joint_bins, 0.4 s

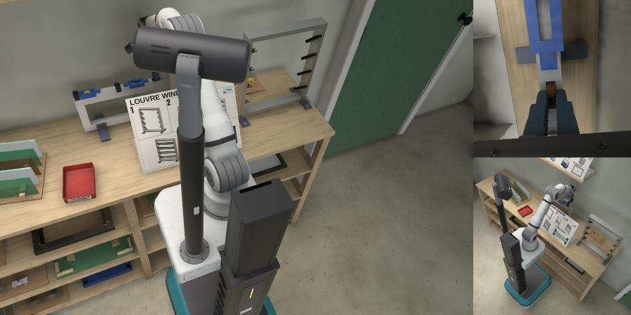R joints -5 40 83 0 57 94, 674 56 212, -1 0 -100, 100 2 -1, 9. Torso joints 614. Base. Camera -528 292 1202, 55 -30 -78, -39 -92 8

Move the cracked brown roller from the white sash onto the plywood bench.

133 118 121 128 145 123 0 128 128 128 128
